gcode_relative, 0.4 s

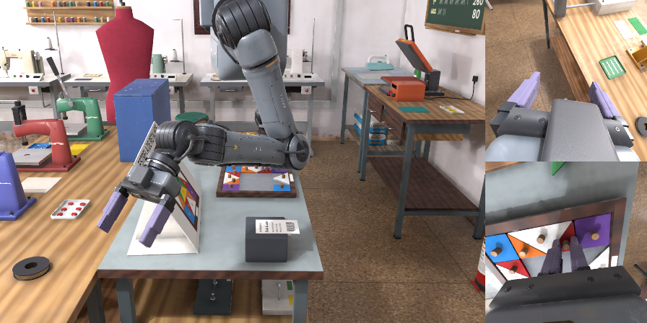R -132 -293 877, -1 0 -100, -98 18 0, 19. L 306 563 1096, 49 59 -64, 77 -64 0, 94. Base. Camera 202 1301 1489, -14 -93 -34, -99 15 0

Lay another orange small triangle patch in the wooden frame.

T1 G91 G1 X0.0 Y0.0 Z2.5 A0.0 B0.0 C0.0 S29.9
